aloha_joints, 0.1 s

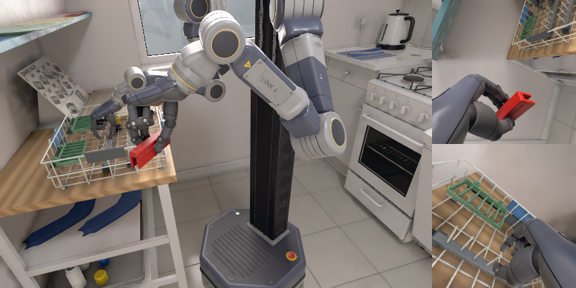R joints 9 -6 3 110 -9 -58 13, 453 -302 899, 16 -7 -99, 91 -38 17, 11, tips 15 28 125, 15 65 125, 7 43 74, -10 40 66, -21 39 60. L joints 54 39 -49 114 56 -89 -42, 478 190 1079, 35 8 -93, -48 87 -11, 15, tips 15 -31 124, 24 -60 126, 6 -61 125, -10 -43 56, -22 -41 51. Torso joints 668. Base. Camera 648 627 1328, -52 -69 -50, -78 62 -6
[0.938, 0.680, -0.859, 1.998, 0.969, -1.545, -0.725, 0.15, 0.015, -0.031, 0.124, 0.024, -0.060, 0.126, 0.006, -0.061, 0.125, -0.010, -0.043, 0.056, -0.022, -0.041, 0.051, 0.154, -0.103, 0.051, 1.920, -0.161, -1.015, 0.224, 0.11, 0.015, 0.028, 0.125, 0.015, 0.065, 0.125, 0.007, 0.043, 0.074, -0.010, 0.040, 0.066, -0.021, 0.039, 0.060, 0.668, 0.000, 0.000, 0.000]

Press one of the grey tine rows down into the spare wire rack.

[0.938, 0.680, -0.859, 1.998, 0.970, -1.546, -0.725, 0.00, 0.019, -0.053, 0.117, 0.022, -0.047, 0.121, 0.006, -0.053, 0.121, -0.010, -0.043, 0.056, -0.021, -0.041, 0.052, 0.154, -0.103, 0.051, 1.920, -0.161, -1.015, 0.224, 0.03, 0.015, 0.034, 0.125, 0.015, 0.061, 0.125, 0.006, 0.043, 0.074, -0.010, 0.041, 0.065, -0.021, 0.039, 0.060, 0.668, 0.000, 0.000, 0.000]
